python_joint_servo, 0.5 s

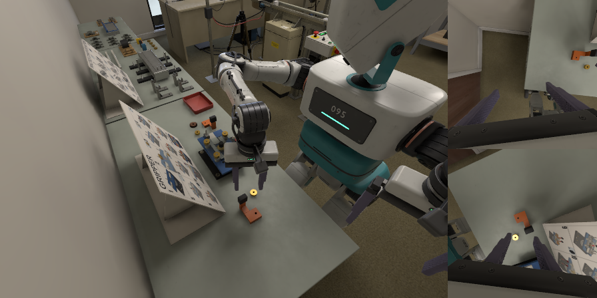R joints 108 12 -90 81 107 -96 12, 459 -12 109, -1 0 -100, 85 -52 0, 60. L joints 136 62 -100 112 -58 110 -113, 346 293 207, 0 0 -100, 23 -97 0, 128. Torso joints 264. Base. Camera 684 266 651, -32 -60 -73, -85 52 -5
right.servo_j([1.878, 0.206, -1.575, 1.422, 1.866, -1.677, 0.206])
right.gripper.move(0.060)
left.servo_j([2.375, 1.083, -1.752, 1.949, -1.015, 1.919, -1.980])
left.gripper.move(0.128)
torso.move(0.264)
base.move(0.000, 0.000, 0.000)

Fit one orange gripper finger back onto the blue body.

right.servo_j([1.825, 0.042, -1.566, 1.245, 1.807, -1.667, -0.336])
left.servo_j([2.374, 1.083, -1.752, 1.949, -1.015, 1.918, -1.981])
